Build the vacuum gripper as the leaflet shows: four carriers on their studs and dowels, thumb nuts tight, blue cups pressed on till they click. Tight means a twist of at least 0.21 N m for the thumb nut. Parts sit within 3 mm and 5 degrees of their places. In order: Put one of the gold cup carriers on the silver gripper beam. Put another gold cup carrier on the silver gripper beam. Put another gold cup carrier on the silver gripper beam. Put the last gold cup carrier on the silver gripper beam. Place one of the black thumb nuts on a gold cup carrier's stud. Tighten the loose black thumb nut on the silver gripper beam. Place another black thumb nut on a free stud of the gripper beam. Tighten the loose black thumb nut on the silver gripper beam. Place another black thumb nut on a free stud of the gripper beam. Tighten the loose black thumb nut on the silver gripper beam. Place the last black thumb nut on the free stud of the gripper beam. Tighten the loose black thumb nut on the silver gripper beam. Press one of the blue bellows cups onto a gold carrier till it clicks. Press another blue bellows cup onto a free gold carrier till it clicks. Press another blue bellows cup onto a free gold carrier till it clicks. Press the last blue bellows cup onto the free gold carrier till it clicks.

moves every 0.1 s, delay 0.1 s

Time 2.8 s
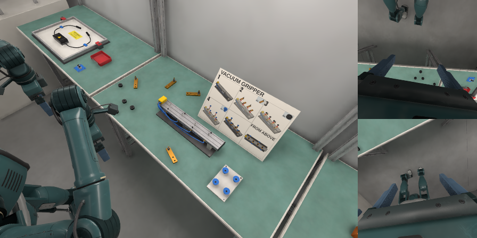C553 R436642331500600500561500421110e456621267 L373649380500600501439499579110e320620425

hold
B503499499
B509497498
B519494496
B530491493
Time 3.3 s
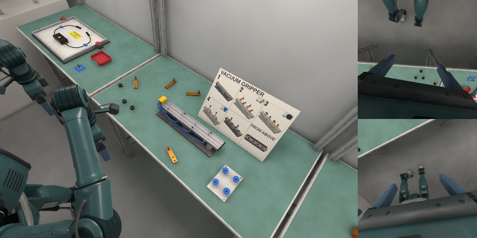C553 R438642331500600500561500421110e457621267 L375649380500600501440500580110e322620426

B539488491
B547485489
B554482488
B559480486
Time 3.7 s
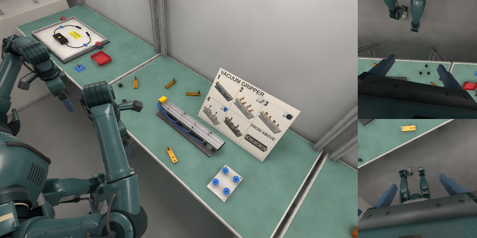C553 R455642335500600500559500419110e471621270 L394649385500600501442500581110e339620432

B564479485
B566478484
B567478485
B568478485
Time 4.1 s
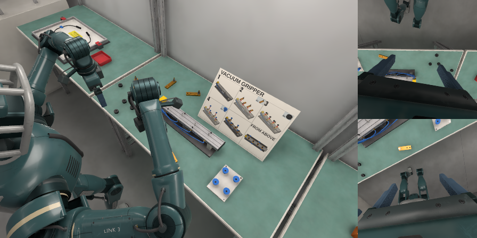C553 R484642338500600500555500417110e496621273 L425649392500600501445499584110e371620440

B565479485
B561480485
B557481486
B551484488
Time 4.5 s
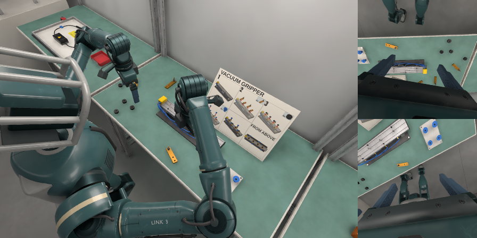C553 R512642341500600500551500414110e522621275 L456649397500600501449499586110e405620448

B544486490
B535489492
B526491494
B516495496
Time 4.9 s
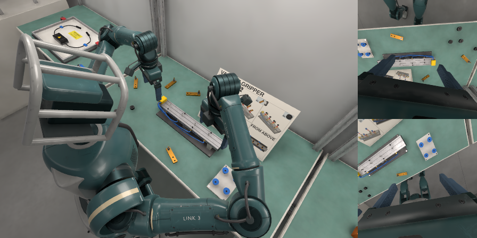C553 R531643342499600500549500413110e540621276 L476649400500600501452499587110e428620452

hold
hold
hold
hold
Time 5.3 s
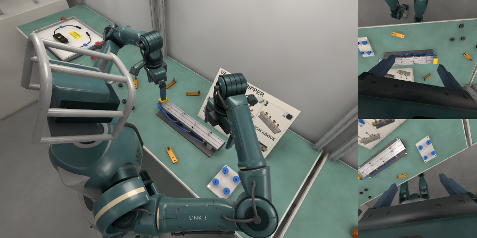C553 R533642342500600500549500413110e543621276 L478649400500600501452499588110e433620453

hold
hold
hold
hold
L501507511500488500460e486497502
